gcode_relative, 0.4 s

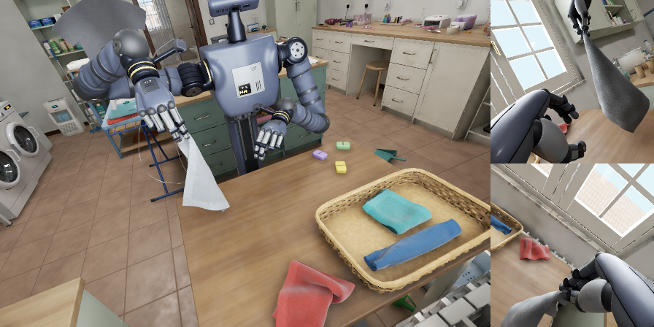R 512 -319 342, 11 7 -99, 99 6 11, 0, tips 16 45 124, 28 51 126, 6 44 123, -10 43 56, -22 42 51. L 442 -105 157, 38 -56 -73, -63 42 -65, 36, tips 15 -21 124, 24 -72 125, 6 -72 125, -10 -40 66, -21 -39 60. Base. Camera 1017 -300 584, -78 19 -59, 34 93 -15

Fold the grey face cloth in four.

T1 G91 G1 X-1.7 Y-0.5 Z-0.3 A-2.9 B-2.5 C7.1 S0.0
T2 G91 G1 X1.9 Y-5.9 Z-4.8 A-4.6 B7.7 C0.6 S35.9
